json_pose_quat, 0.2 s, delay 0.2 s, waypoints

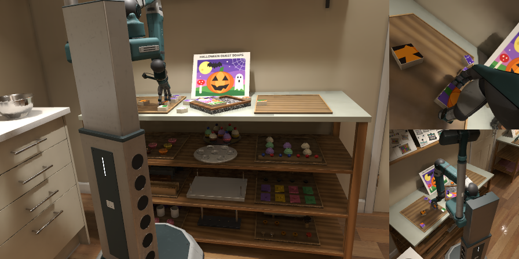R 439 188 33, -13 7 -99, 96 24 -11, 64, tips 15 8 124, 21 86 126, 4 86 125. Base. Camera -831 -954 402, 77 56 -31, 57 -82 -6
{"arm": {"position": [0.439, 0.188, 0.033], "rotation": [0.076, -0.615, -0.785, 0.013], "gripper": 0.064, "thumb": [0.015, 0.008, 0.124], "index": [0.021, 0.086, 0.126], "middle": [0.004, 0.086, 0.125]}, "base": [0.000, 0.000, 0.000]}

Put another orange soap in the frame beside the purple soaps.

{"arm": {"position": [0.439, 0.190, 0.032], "rotation": [0.076, -0.616, -0.784, 0.006], "gripper": 0.056, "thumb": [0.015, 0.012, 0.124], "index": [0.021, 0.083, 0.126], "middle": [0.004, 0.081, 0.125]}}
